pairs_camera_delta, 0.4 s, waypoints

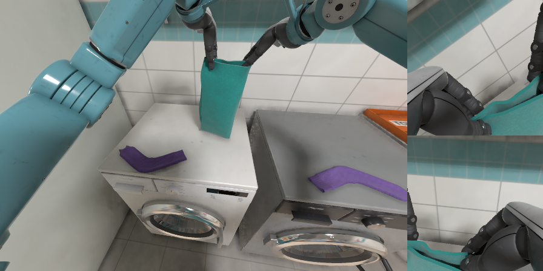R 125 -213 397, -58 39 72, 33 -70 63, 0, tips 13 35 126, 21 50 126, 4 50 127. L 26 -222 412, 19 68 71, -15 73 -66, 3, tips 15 -34 126, 22 -51 126, 3 -52 126. Base. Head 9 40. Camera 429, 0 -76 -64

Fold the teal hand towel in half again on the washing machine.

R: position x=+2 y=-30 z=+3 rotation rx=-3.4 ry=-0.4 rz=+0.3 thumb thumb_x=+3 thumb_y=+19 thumb_z=-6 index index_x=+0 index_y=-10 index_z=-4 middle middle_x=+1 middle_y=-6 middle_z=-4 | L: position x=+3 y=-30 z=+4 rotation rx=-3.0 ry=-0.6 rz=+0.0 grip=-3 thumb thumb_x=+2 thumb_y=-24 thumb_z=-8 index index_x=-2 index_y=+13 index_z=-6 middle middle_x=+1 middle_y=+8 middle_z=-4 | base forward=+0 left=+0 turn_left=+0.0 | head pan=-0.1 tilt=+0.0
